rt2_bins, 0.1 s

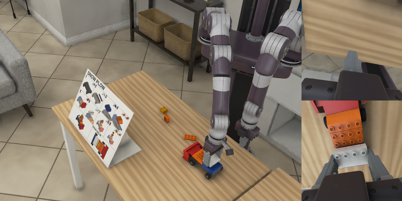R 514 34 78, 0 0 -100, -93 38 0, 63. L 368 128 90, 0 0 -100, -37 -93 0, 0. Base. Camera 1451 225 1159, -68 -37 -63, -49 87 1

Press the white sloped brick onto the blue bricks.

0 128 128 126 128 128 128 116 128 128 128 128 128 128 255 128 128 128
